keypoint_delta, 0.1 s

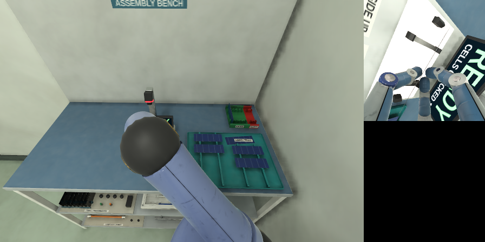R -150 653 527, -13 83 55, 3 -55 84, 7, tips 0 -13 148, 9 5 147, -10 6 146. Base. Head 0 46. Camera 737, 0 72 70, 100 0 0

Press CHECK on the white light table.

R497511491502508491502484522t500492499i510506500m491505500 B500500500
